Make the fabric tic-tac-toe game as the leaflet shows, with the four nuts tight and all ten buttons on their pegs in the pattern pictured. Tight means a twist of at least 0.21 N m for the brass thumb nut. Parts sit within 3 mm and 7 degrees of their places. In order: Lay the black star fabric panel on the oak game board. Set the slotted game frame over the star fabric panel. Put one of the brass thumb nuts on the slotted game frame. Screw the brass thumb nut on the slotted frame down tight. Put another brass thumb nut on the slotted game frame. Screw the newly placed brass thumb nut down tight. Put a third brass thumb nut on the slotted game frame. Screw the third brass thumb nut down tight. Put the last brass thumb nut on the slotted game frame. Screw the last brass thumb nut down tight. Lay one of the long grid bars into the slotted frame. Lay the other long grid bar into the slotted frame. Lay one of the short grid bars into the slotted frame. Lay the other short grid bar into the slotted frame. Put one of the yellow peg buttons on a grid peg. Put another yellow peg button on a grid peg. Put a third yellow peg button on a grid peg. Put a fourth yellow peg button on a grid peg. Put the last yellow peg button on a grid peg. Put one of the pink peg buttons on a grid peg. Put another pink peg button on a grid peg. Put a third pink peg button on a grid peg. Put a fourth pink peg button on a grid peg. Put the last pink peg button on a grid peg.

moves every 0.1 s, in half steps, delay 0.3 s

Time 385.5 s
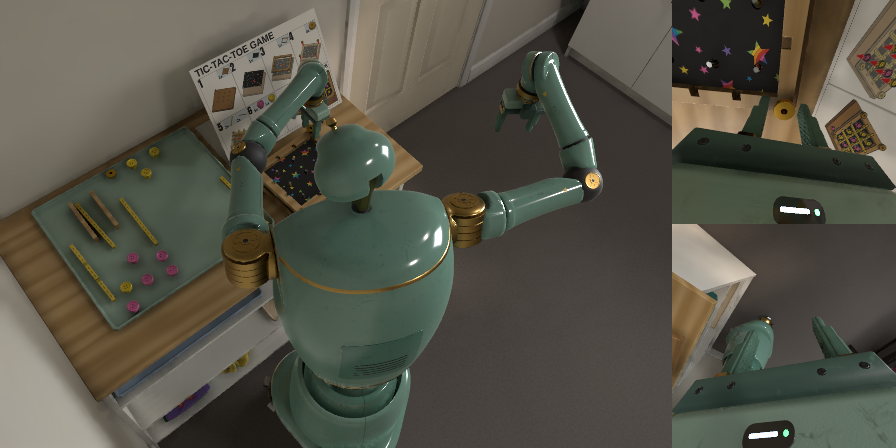C558 R631800517500600500600500506075e657778457 L496836540500600500435500576040e458794480

L498498500500438500500
L500500498500438500500
L500500498500436500500
L500498498502436500500
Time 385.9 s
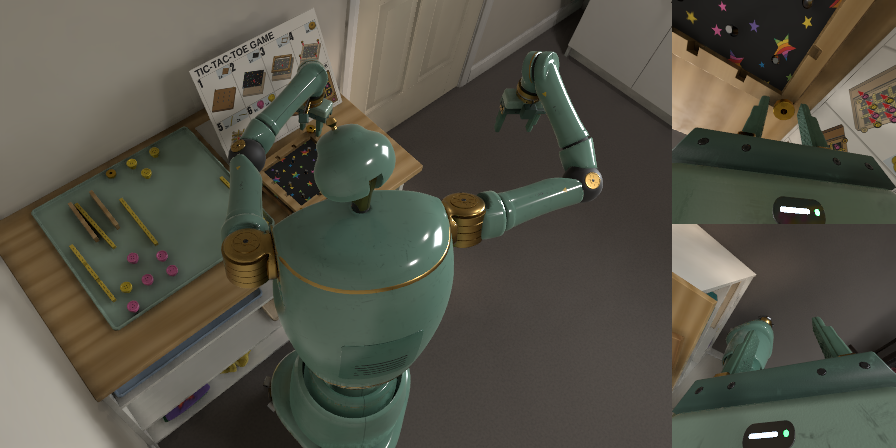C558 R631800517500600500600500506075e657778457 L496836540500600500408500539040e458793480

L498498500502438500500
L500498500500438500500
L500498498500438500500
L502498498500436500500
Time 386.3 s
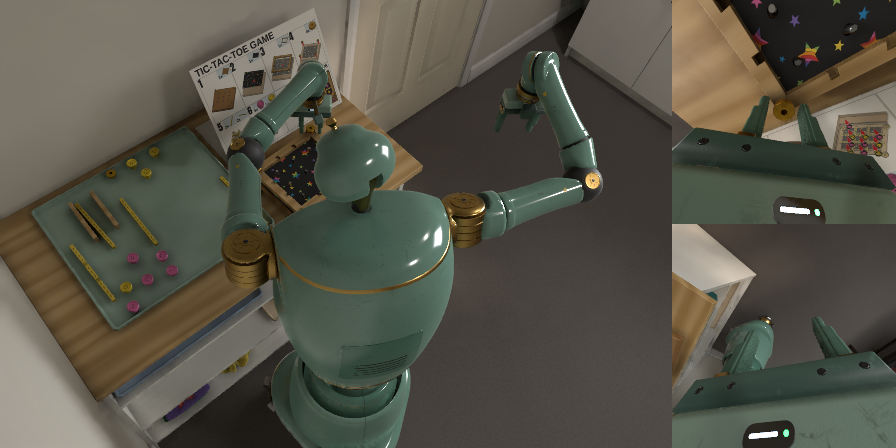C558 R632800517500600500600500506075e657778457 L496836540500600500400500493040e457792480

L500498498500436500500
L500498498500438500500
L498498498500438500500
L500500500500436500500
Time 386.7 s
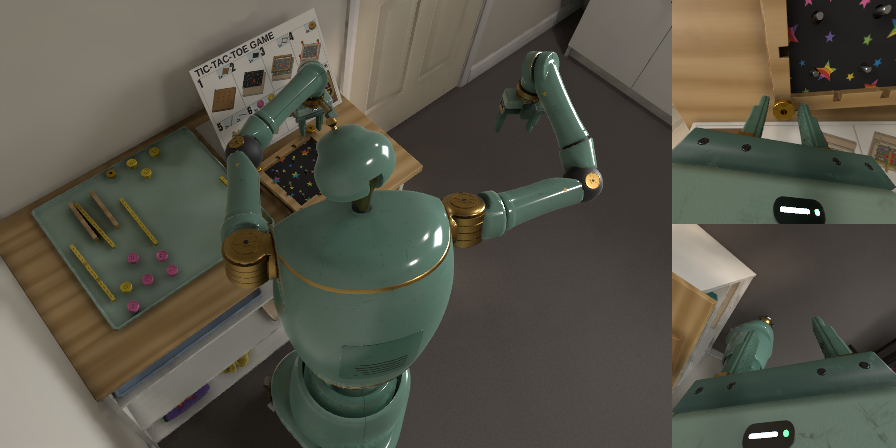C558 R632800517500600500600500506075e657778457 L496836540500600500414500449040e456790480

L500500500500436500500
L500498498500438500500
L498498498500438498500
L498498498500438498500
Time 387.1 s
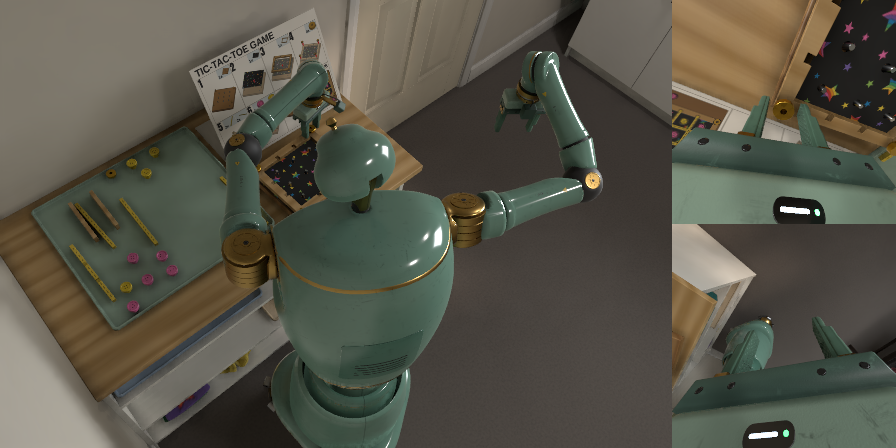C558 R631800517500600500600500506075e657778457 L496836540500600500446500416040e456788481

L500498500500436500500
L502498500500436500500
L502498498500438500500
L498498498500438500500
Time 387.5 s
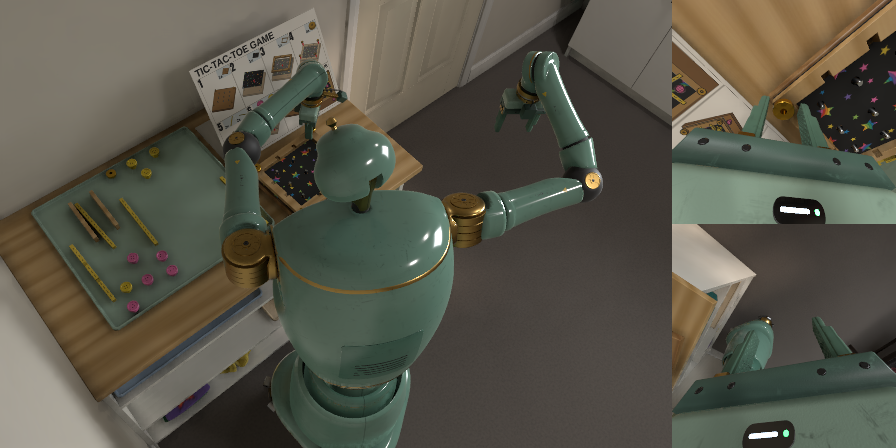C558 R631800517500600500600500506075e657778457 L496836540500600500489500401040e455787481

L498500500500436500500
L500500500500450500500
L502498498500476500500
hold
